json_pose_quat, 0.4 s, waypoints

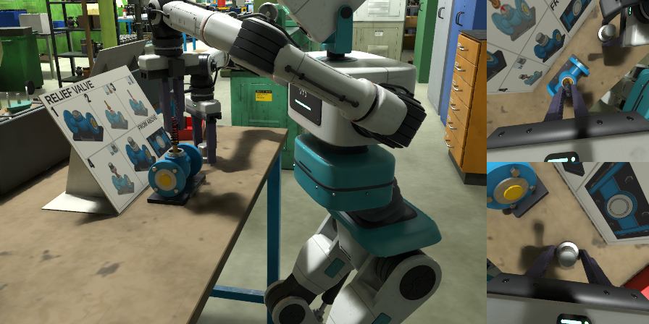R 353 -235 17, 0 0 -100, 31 -95 0, 68. L 453 -42 167, 0 0 -100, -93 -36 0, 19. Base. Camera 549 1021 463, -22 -91 -35, -97 25 -2
{"right": {"position": [0.353, -0.235, 0.017], "rotation": [0.000, 0.987, 0.159, 0.000], "gripper": 0.068}, "left": {"position": [0.453, -0.042, 0.167], "rotation": [0.001, 0.824, -0.566, 0.001], "gripper": 0.019}, "base": [0.000, 0.000, 0.000]}

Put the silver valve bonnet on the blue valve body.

{"right": {"position": [0.354, -0.235, 0.018], "rotation": [-0.002, 0.988, 0.156, 0.001], "gripper": 0.030}, "left": {"position": [0.453, -0.041, 0.167], "rotation": [0.000, 0.824, -0.566, 0.001], "gripper": 0.000}}
